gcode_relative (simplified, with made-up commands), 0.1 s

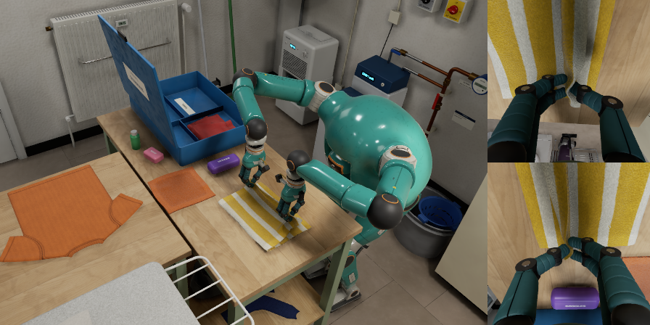R 491 -42 852, 2 0 -100, 98 19 2, 0, tips 0 -6 142, 12 7 144, -12 8 144. L 442 154 849, 1 1 -100, -98 -19 -1, 0, tips 0 8 142, 12 -10 146, -12 -8 144. Base. Camera 1048 989 1925, -34 -68 -64, -91 42 4

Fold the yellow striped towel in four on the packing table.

T1 G91 G1 X-2.9 Y-0.2 Z-4.4 A-0.1 B0.2 C0.0 S0.0
T2 G91 G1 X-3.1 Y-0.7 Z-4.6 A-0.3 B0.3 C0.0 S0.0
